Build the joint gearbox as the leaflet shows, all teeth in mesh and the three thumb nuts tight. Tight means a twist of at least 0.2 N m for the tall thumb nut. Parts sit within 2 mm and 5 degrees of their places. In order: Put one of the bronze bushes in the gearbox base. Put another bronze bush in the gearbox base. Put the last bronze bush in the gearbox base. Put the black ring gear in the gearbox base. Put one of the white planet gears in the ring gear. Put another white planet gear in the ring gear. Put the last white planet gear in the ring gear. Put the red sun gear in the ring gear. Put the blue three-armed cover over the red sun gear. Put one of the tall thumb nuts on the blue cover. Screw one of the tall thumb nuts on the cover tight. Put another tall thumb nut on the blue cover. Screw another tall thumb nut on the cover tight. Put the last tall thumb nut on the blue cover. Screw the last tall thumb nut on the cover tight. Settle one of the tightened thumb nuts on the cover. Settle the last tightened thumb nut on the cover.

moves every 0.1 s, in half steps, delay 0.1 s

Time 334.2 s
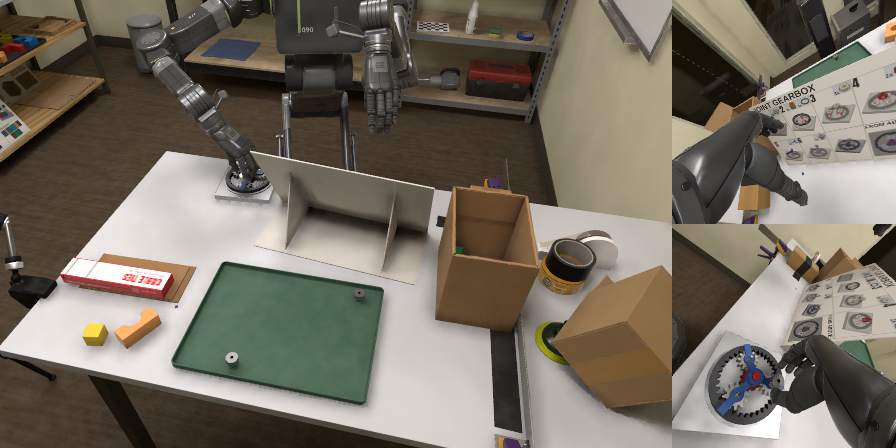C543 R441700521500600500597500474031t515523624i521570626m504570625r488571621l473572610e376646590 L526644500500600501491499600096t515512623i521394624m504394625r487393622l472396602e551650574

R500500500500456500500
R500500500500456500500
R500500500500456500500
R500500500500456500500
R500500500500458500500e532496470
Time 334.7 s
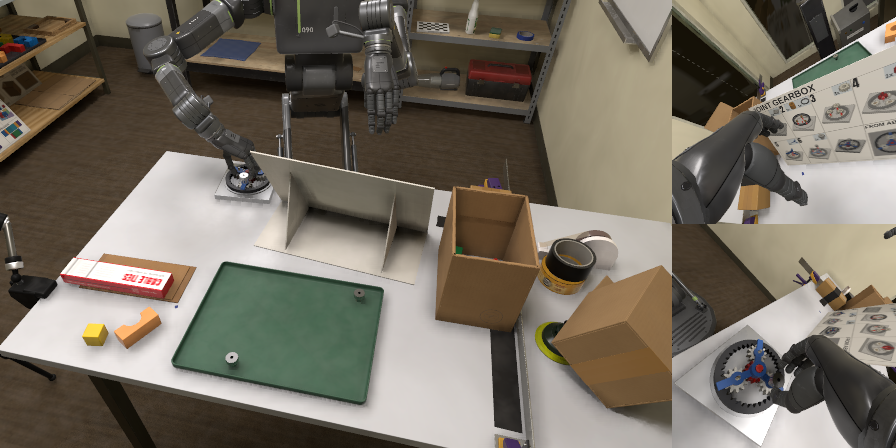C543 R440701521501600500599500510031t515523624i521570626m504570625r488571621l473572610e383647584 L526644500500600501491499600096t515512623i521394624m504394625r487393622l472396602e551650574

R500500500500462500500
R499498502500474500500
hold
hold
hold
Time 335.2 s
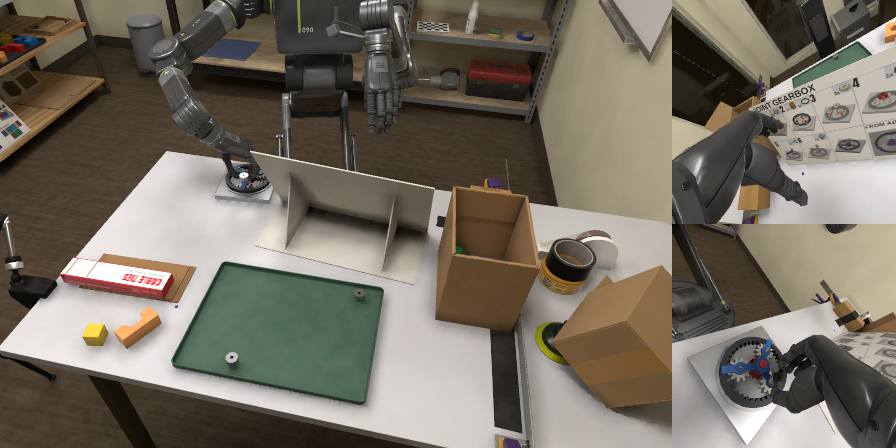C543 R440701521501600500596499528031t515523624i521570626m504570625r488571621l473572610e387647580 L526644500500600501491499600096t515512623i521394624m504394625r487393622l472396602e551650574

R501504503499502502500
R503512503
R502516505
R502516505
R501510503499500502500
R501506503
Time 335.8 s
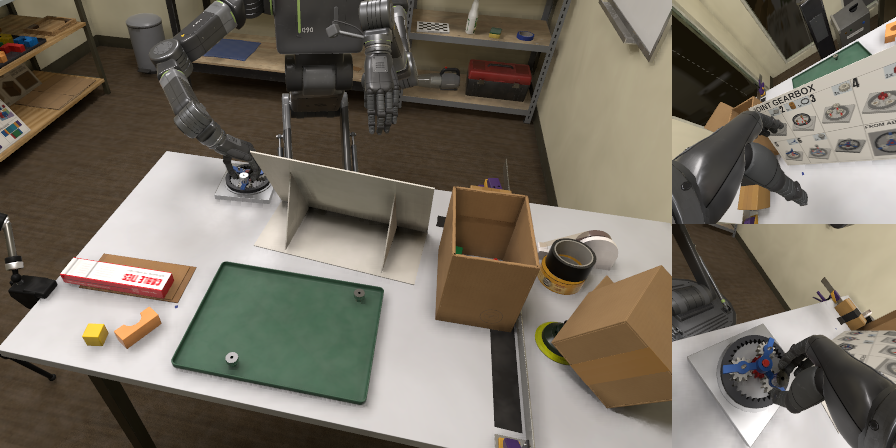C543 R440705521500600500596500527031t515523624i521570626m504570625r488571621l473572610e387648581 L526644500500600501491499600096t515512623i521394624m504394625r487393622l472396602e551650574

hold
hold
hold
Rt500502500i500496500m500497500r500498500l500498500
R500498500t500508500i500490500m500492500r500492500l500493500
Rt500512500i500493500m500489500r500489500l500489500
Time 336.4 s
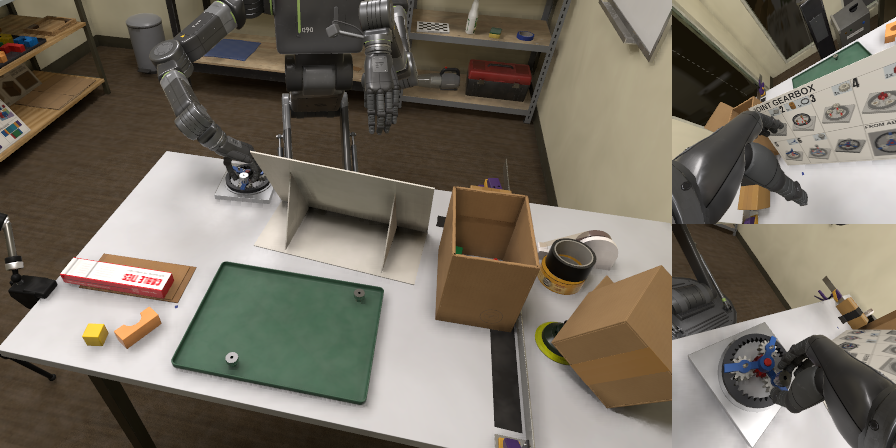C543 R440705521500600499596500528024t515526624i521565626m504567625r488568621l473570610e387648581 L526644500500600501491499600096t515512623i521394624m504394625r487393622l472396602e551650574

Ri500493499m500495500r500494500l500495500
Rt500499500i500496499m500499499r500495500l500494500
Rt501512496i500490497m500496498r500495500l500495500
Rt503525489i499484494m500492496
Rt503531487i499480493m501490496
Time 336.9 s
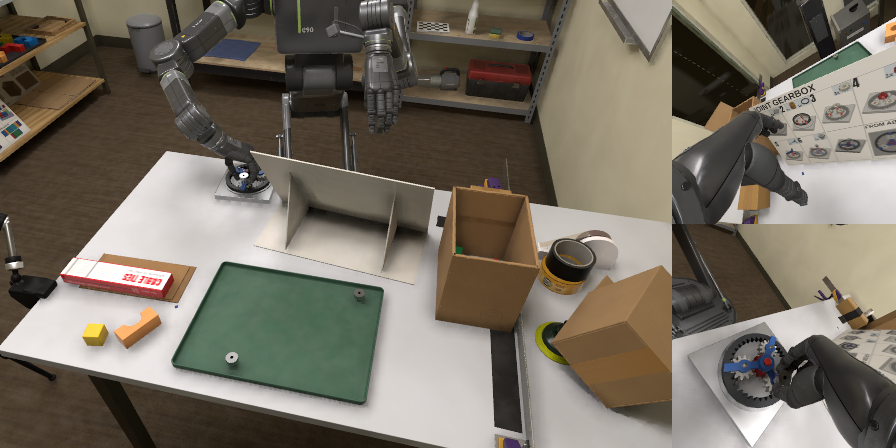C543 R440705521500600500596500528016t516532624i522562626m504564625r488557621l472559610e387648581 L526644500500600501491499600096t515512623i521394624m504394625r487393622l472396602e551650574

Rt502522492i499485495m501492497
Rt500523491i498483494m501490496
Rt500525489i498482493m501489496
Rt500527488i498481492
Rt499525489i498482493
R502496501t499524490
Rt499523490i499483493
Rt498522491m500490496
Rt498521491i499484494
hold
R502496501500502500500i498485494
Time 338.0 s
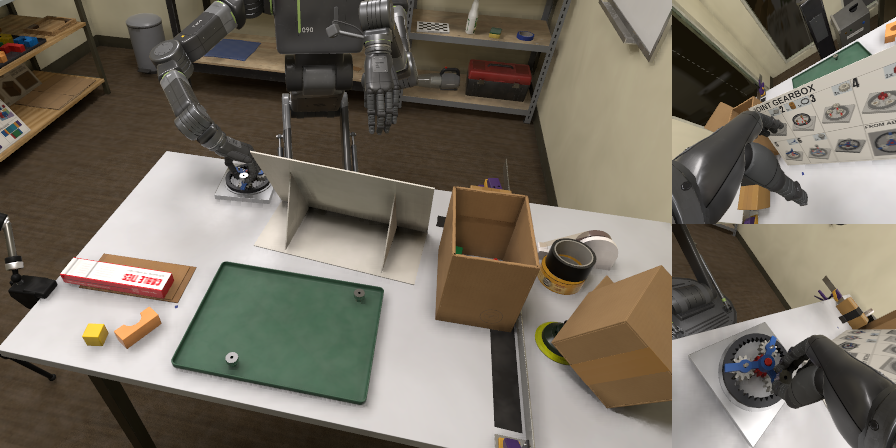C543 R440705521500600500596500527014t517534623i522561626m503564625r488556621l472558610e387648581 L526644500500600501491499600096t515512623i521394624m504394625r487393622l472396602e551650574

R502496501500506500500
R502496501500514500500
R503496499500526500500t498523491i499484494m501490496
R503496499498534499500
R503496499498540499500
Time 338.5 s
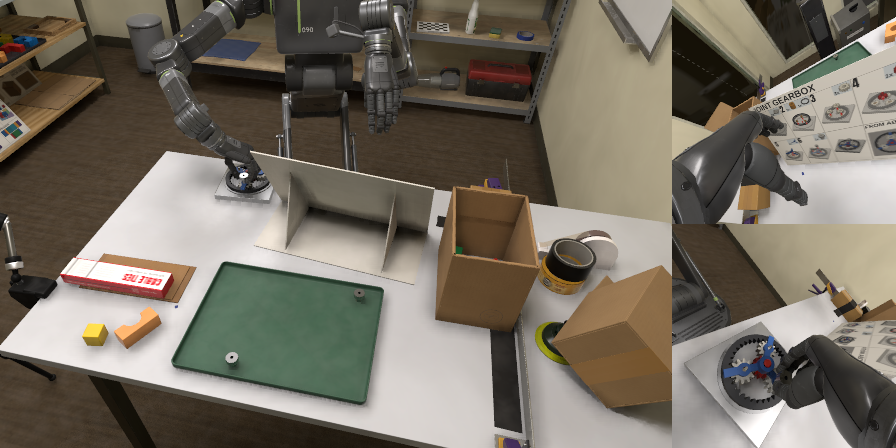C543 R440705521500600500599500514014t515534623i521560625m504564626r488556621l472558610e384649583 L526644500500600501491499600096t515512623i521394624m504394625r487393622l472396602e551650574

R503496499498542499500
R501496496498542499500
R501496496497540501500
R502496494497536501500t504523491i499487495m501487495e481488516
R502496494498528499500
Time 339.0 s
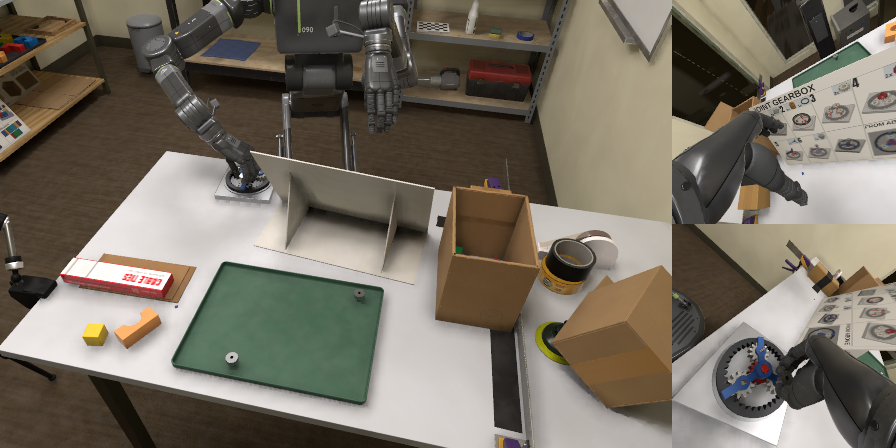C543 R440706522499600500598501483014t510533623i521558625m504566626r488556621l472558610e378648589 L526643500500600501491499600096t515512623i521394624m504394625r487393622l472396602e551649574

hold
R500496496t508524491i499489496
hold
hold
Rt506513500i499507500m499489498
Rt506514499i498507500
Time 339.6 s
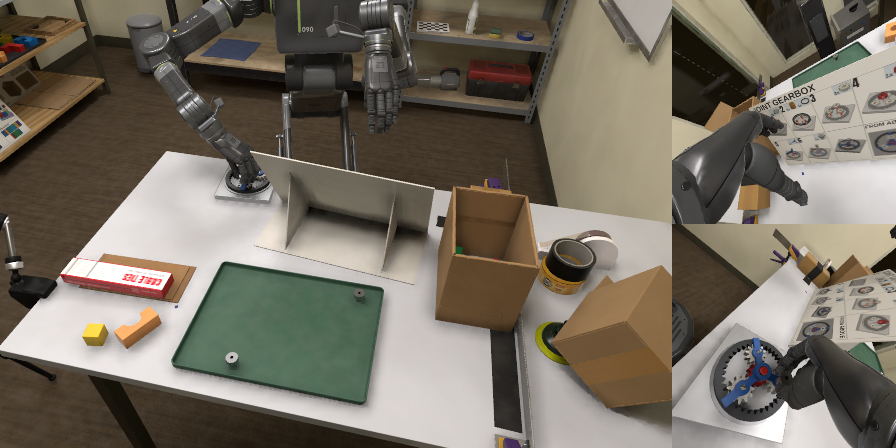C543 R440705521500600499597500477015t511533624i523559625m505566626r488556621l472558610e377647590 L526644500500600501491499600096t515512623i521394624m504394625r487393622l472396602e551649574

Ri497507500
R504500501502502501500t502514497i497507499
Ri498507499m500490497
Rt500513498i501507499
Ri503506499
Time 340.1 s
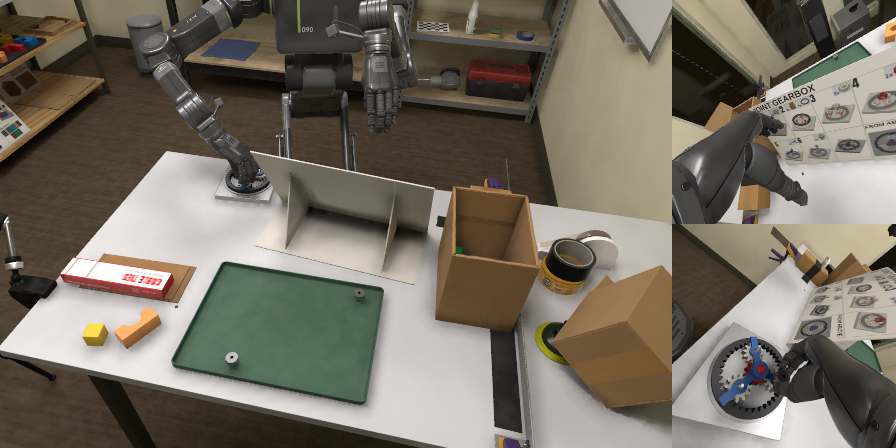C543 R440705521500600500597500476020t514534626i519573624m503564628r488556621l472558610e377647590 L525644500500600501491499600096t515512623i521394624m504394625r487393622l472396602e551649574

hold
R503500503
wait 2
Rt500506499i500499501m500495499
Rt500499500i500499500m500499500
Ri500501500m500501500r500501500l500501500
Rt500499500i500503500m500502500r500502500l500502500
Rt500499500i500504500m500502500r500503500l500503500
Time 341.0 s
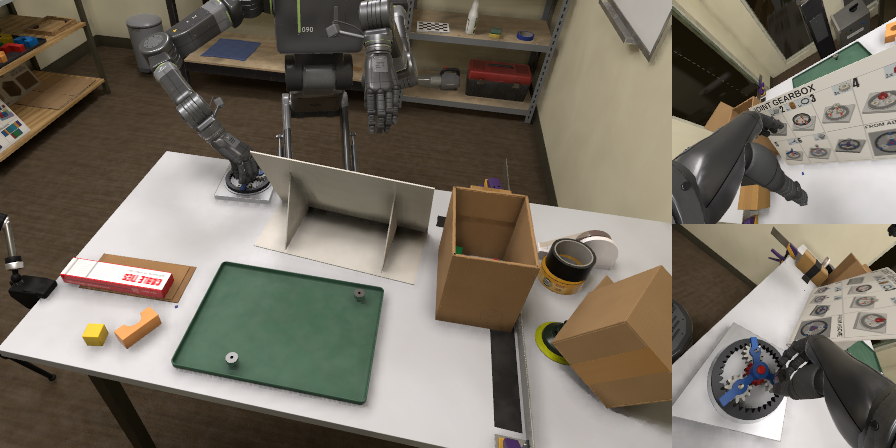C543 R440705521500600500597500476025t513531627i522576624m502566628r488557621l472559610e377647590 L526644500500600501491499600096t515512623i521394624m504394625r487393622l472396602e551649574

Rt500498500i500503500m500503500r500504500l500504500
Rt501491498i500508501m501507498r500512500l500511500
Rt502490498i499507501m501504498r500510500l500511500
Rt501494498i499503501m501501498r500508500
Ri499499501
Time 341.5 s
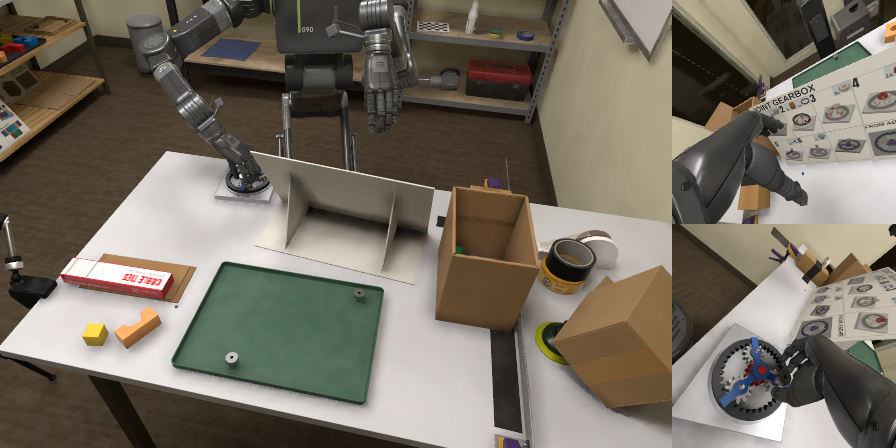C543 R440705521500600500597500476041t514523625i522586625m503572626r488568621l472571610e377647590 L526644500500600501491499600096t515512623i521394624m504394625r487393622l472396602e551649574

R502498501500492500500t500501499i500497500
R503498499500480500500i500496500
R505498498498468499500i500496500m500499500
R505498498498464499500i500496500
R504498500500464500500i500496500
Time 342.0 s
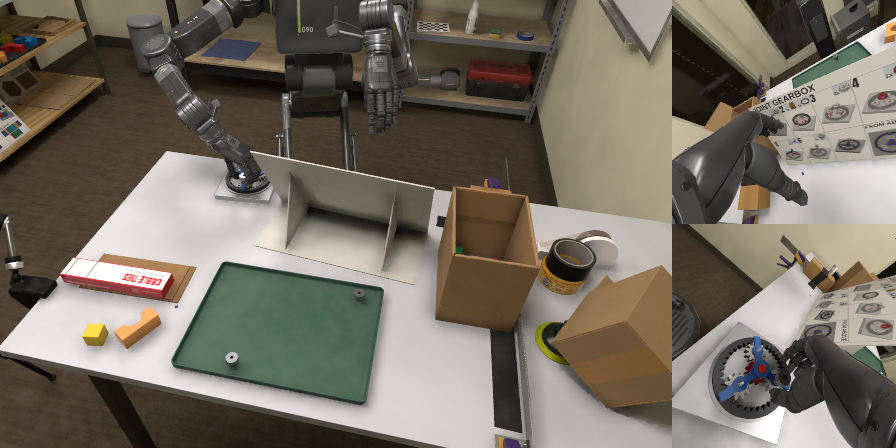C543 R441705520500600499599500489037t515523624i521581625m504570625r487571621l472572610e380648587 L526644500500600501491499600096t515512623i521394624m504394625r487393622l472396602e551649574

R503498499500464500500i500495500
R502498501500462500500i500495500
R501498503500462500500i500495500
R501496503500470500500i500496500
Ri500496500
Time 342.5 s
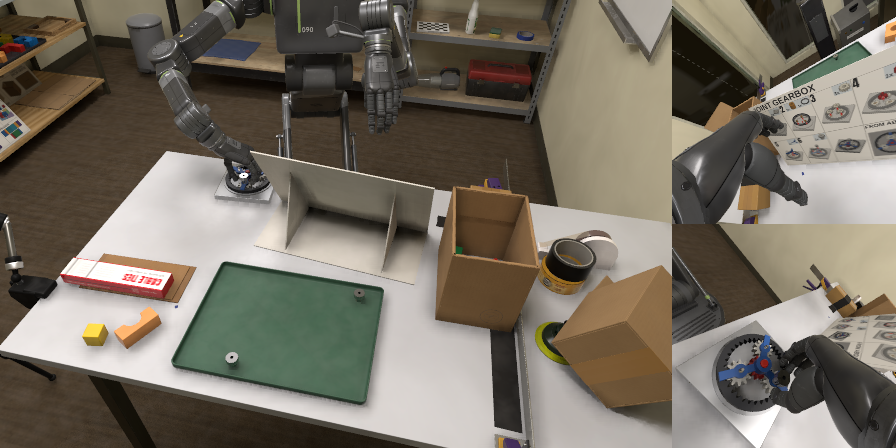C543 R441706520501600499598499520033t515523624i521573625m504570625r487571621l472572610e387649581 L526644500500600501491499600096t515512623i521394624m504394625r487393622l472396602e551650574

hold
hold
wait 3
R500498500
hold
hold
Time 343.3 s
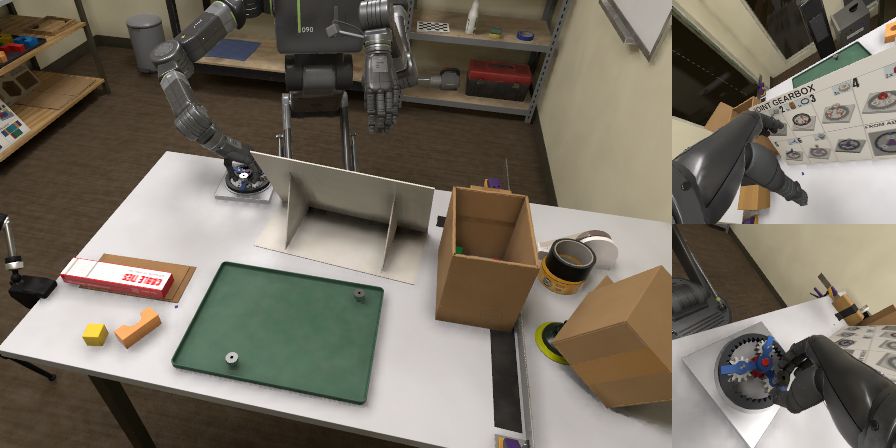C543 R441706520501600500597499524031t515523624i521570625m504570625r487571621l472572610e387649581 L526644500500600501491499600096t515512623i521394624m504394625r487393622l472396602e551649574

R501498503
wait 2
Rt500505500i500496500m500495500r500496500l500495500
hold
Ri500495500m500494500r500496500l500495500
Rt500504500i500495500m500494500r500496500l500494500
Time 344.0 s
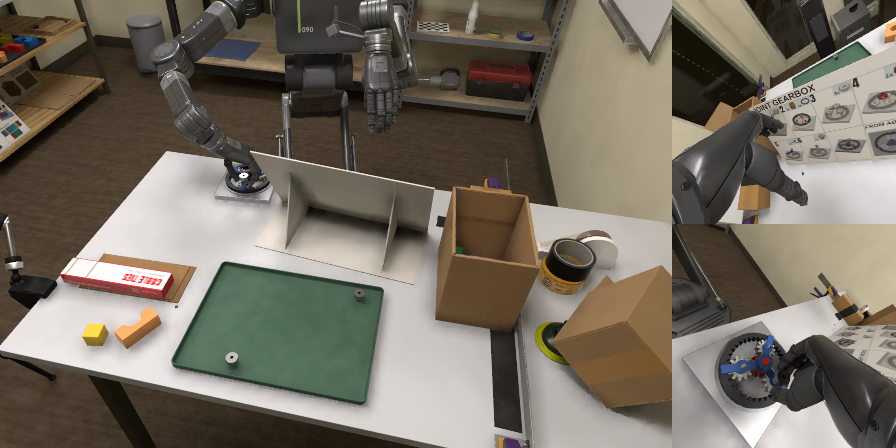C543 R441706520501600500597499524022t515528624i521566625m504565626r488567621l472567610e387649581 L526644500500600501491499600096t515512623i521394624m504394625r487393622l472396602e551649574

R501496503t500504500i500495500m500494500r500496500l500494500
Rt500501500i499500500m500497500r500496500l500494499
Rt501511497i500494498m501497498r500494500
Rt503524491i500488495m501494496
Rt503525491i500487496m501493497
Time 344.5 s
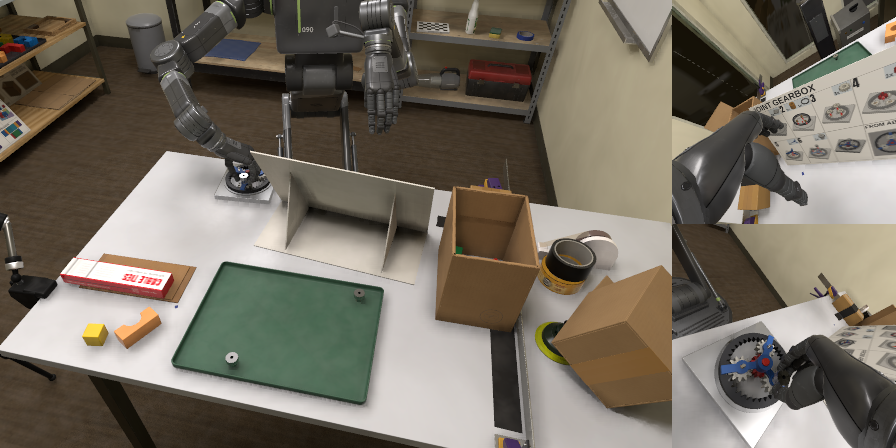C543 R441706520501600500597499524017t515531624i521563625m504562625r487559621l472560609e387649581 L526644500500600501491499600096t515512623i521394624m504394625r487393622l472396602e551650574

Rt503521492i499488496m500493497
Rt503522492i499487496m500491497r500498500l501499500
hold
Rt503523491i499486495m501491496r500499500
Rt503524491
Ri498486495m501491496
Rt503525490
Rt504526490i498485495
R501496503499500502500t504527489
Rt505530487i499483494m500489495
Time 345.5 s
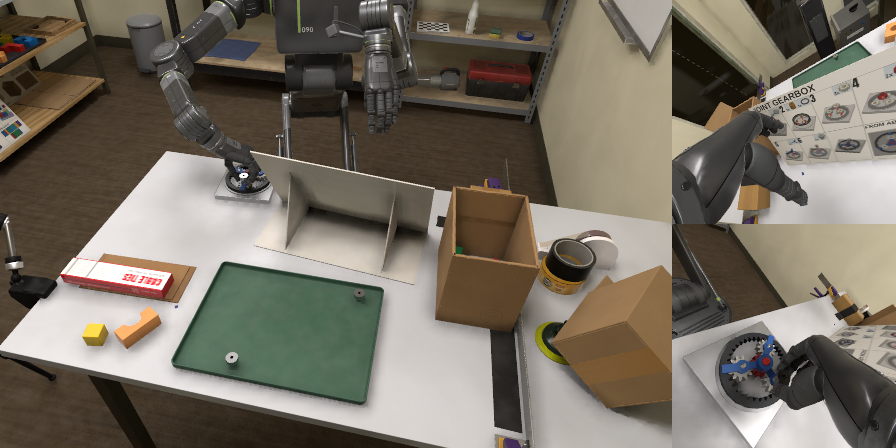C543 R440706520501600500597499524016t514531624i521563625m504562625r488557621l473559609e387649581 L526644500500600501491499600096t515512623i521394624m504394625r487393622l472396602e551650574

R502496501500502500500
R502496501500506500500
R504496501500514500500
R503496503500526500500
R503496503500534500500
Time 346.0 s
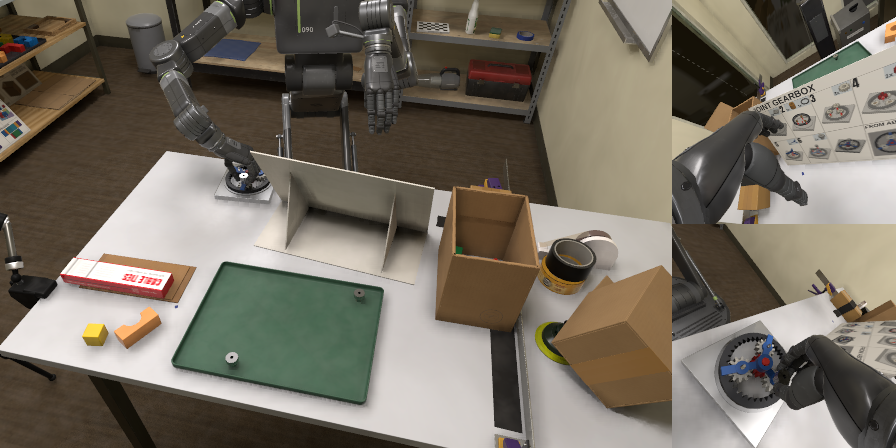C543 R440706520500600500599500516015t514532624i521563625m503561625r488557621l473559609e386649582 L526644500500600501491499600096t515512623i521394624m504394625r487393622l472396602e551650574

R504496501498538499500e471494523
R504496501498536499500
R501496503500534500500
R501496503500526500500
R502496501500516500500t510530487i499482493
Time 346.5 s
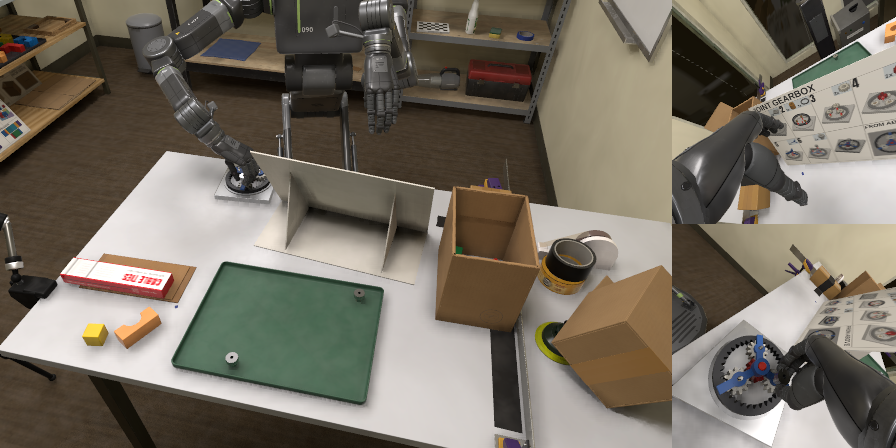C543 R440706520501600500599499488014t510532623i521563625m503561625r488557621l473559609e380648587 L526644500500600501491499600096t515512623i521394624m504394625r487393622l472396602e551650574

hold
Rt512530487
hold
R503496503
R503496503499506502500t513530487
R503496503499512502500
R503496503500518500500
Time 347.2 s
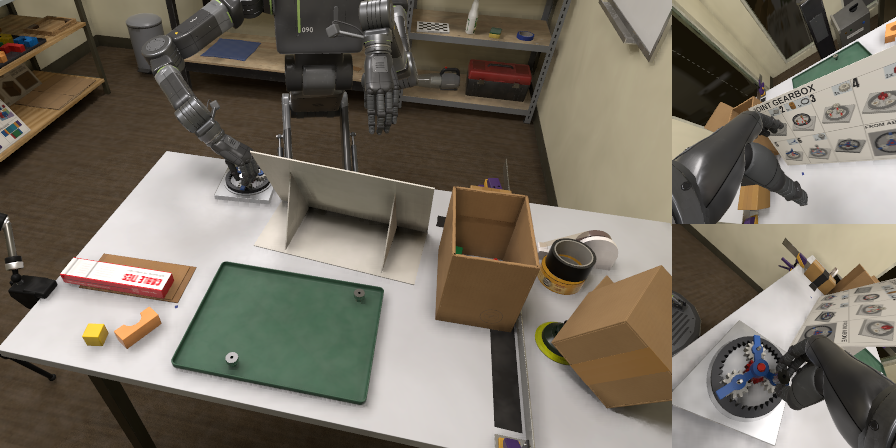C543 R440706520500600499599500484014t513532624i523562625m503561625r488557621l473559609e379648588 L526644500500600501491499600096t515512623i521394624m504394625r487393622l472396602e551650574

R502496501500520500500
hold
R502496501
R502496501498502499500
hold
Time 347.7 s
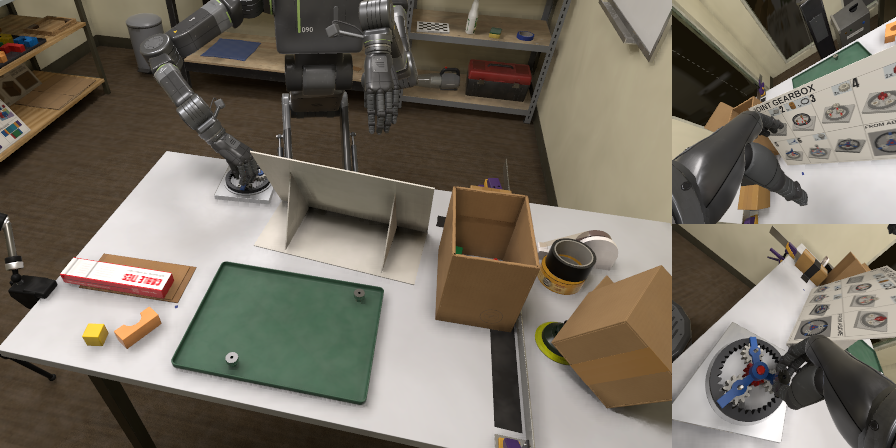C543 R440706520500600500597500475014t516532624i523562625m503561625r488557621l473559609e377648590 L526644500500600501491499600096t515512623i521394624m504394625r487393622l472396602e551650574

hold
hold
R502496501500504500500
R502496501500510500500
R502496501499512502500
hold
